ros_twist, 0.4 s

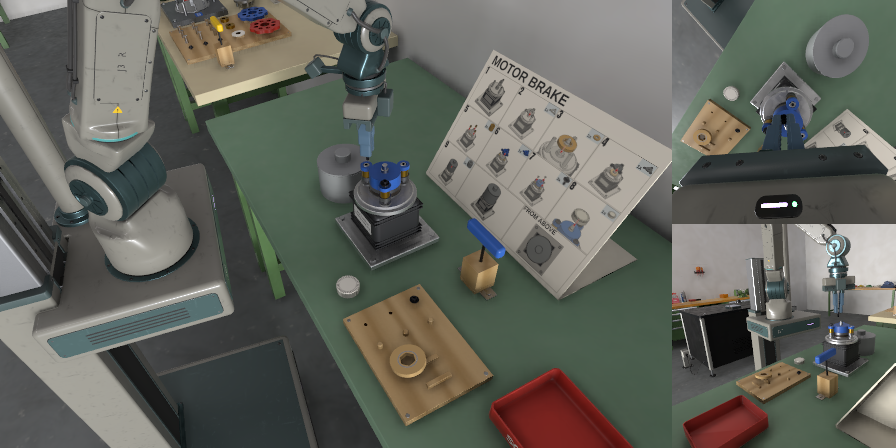R 470 21 216, 0 2 -100, 55 84 1, 8. Base. Camera 247 -672 737, 15 70 -70, 95 -29 -8

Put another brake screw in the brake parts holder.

twist: {linear: {x: -0.035, y: -0.200, z: -0.069}, angular: {x: -0.01, y: 0.03, z: -1.69}}
gripper: {position: 0.000}
cmd_vel: {linear: {x: 0.000, y: 0.000}, angular: {z: 0.000}}
